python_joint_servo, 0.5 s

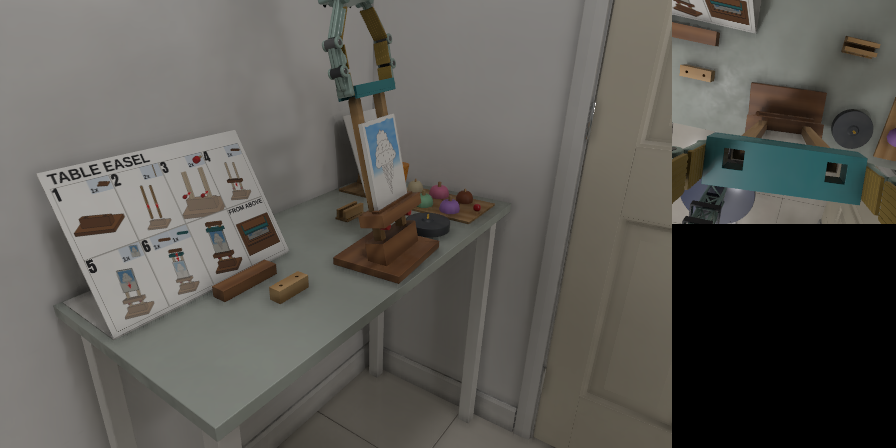R joints 18 43 72 -5 77 -21, 833 -288 366, -22 -2 -98, 8 -100 0, 149. Torso joints 173. Camera 254 526 486, 59 -71 -39, -78 -63 -2
arm.servo_j([0.310, 0.745, 1.251, -0.087, 1.351, -0.362])
arm.gripper.move(0.149)
torso.move(0.173)

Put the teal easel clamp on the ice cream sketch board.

arm.servo_j([0.311, 0.749, 1.278, -0.088, 1.318, -0.360])
arm.gripper.move(0.139)
